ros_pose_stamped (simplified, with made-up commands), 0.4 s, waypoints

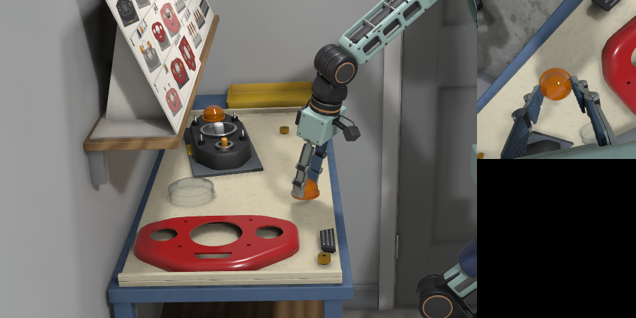R 507 160 72, 22 -12 -97, 48 88 0, 53. Base. Camera 524 1719 809, 7 -91 -40, -100 -6 -5
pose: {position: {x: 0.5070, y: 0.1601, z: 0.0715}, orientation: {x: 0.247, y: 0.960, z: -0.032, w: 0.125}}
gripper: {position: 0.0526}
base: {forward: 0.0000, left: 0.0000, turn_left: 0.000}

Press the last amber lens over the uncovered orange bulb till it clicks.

pose: {position: {x: 0.6070, y: 0.0433, z: 0.1083}, orientation: {x: 0.168, y: 0.977, z: -0.021, w: 0.126}}
gripper: {position: 0.0420}
